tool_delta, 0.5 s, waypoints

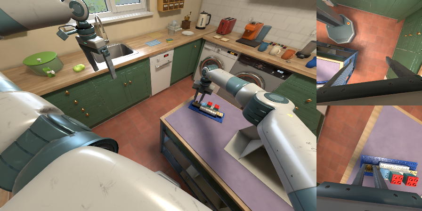R 300 610 539, 0 100 0, 84 0 -55, 29. L -288 328 495, 0 100 0, -86 0 51, 128. Base. Camera 1532, 0 78 63, 100 0 0

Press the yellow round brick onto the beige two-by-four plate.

R500500488500501498497 L500499500500500500500 B500500500
